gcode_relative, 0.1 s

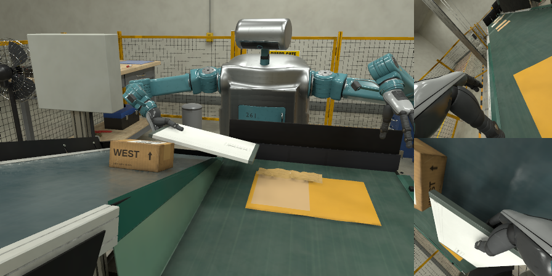R 553 -232 130, 19 98 2, 12 -1 -99, 6, tips 15 40 124, 22 60 124, 4 62 124. L 569 414 163, 11 4 -99, -92 -37 -12, 96, tips 15 12 123, 21 -106 124, 4 -106 126. Camera 1557 128 462, -92 -24 -32, -26 97 0

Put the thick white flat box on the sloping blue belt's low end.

T1 G91 G1 X-2.1 Y-24.1 Z-1.2 A0.1 B-0.2 C0.0 S0.0
T2 G91 G1 X0.0 Y0.0 Z0.0 A0.0 B0.0 C0.0 S95.5
